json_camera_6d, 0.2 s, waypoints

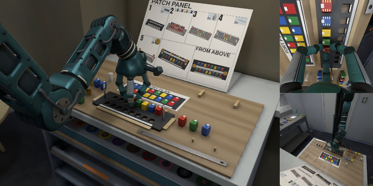R -24 17 809, 0 86 51, -90 22 -38, 20, tips 0 -19 152, 16 9 153, -15 8 151. Base. Camera 464, 0 -86 -51
{"arm": {"position": [-0.024, 0.017, 0.809], "rotation": [0.441, 0.455, -0.774, -0.897, 0.224, -0.380], "gripper": 0.020, "thumb": [0.000, -0.019, 0.152], "index": [0.016, 0.009, 0.153], "middle": [-0.015, 0.008, 0.151]}, "base": [0.000, 0.000, 0.000]}

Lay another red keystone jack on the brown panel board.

{"arm": {"position": [-0.024, 0.017, 0.809], "rotation": [0.441, 0.455, -0.773, -0.897, 0.225, -0.380], "gripper": 0.000, "thumb": [0.000, 0.003, 0.139], "index": [-0.012, -0.007, 0.133], "middle": [0.010, -0.006, 0.133]}, "base": [0.000, 0.000, 0.000]}
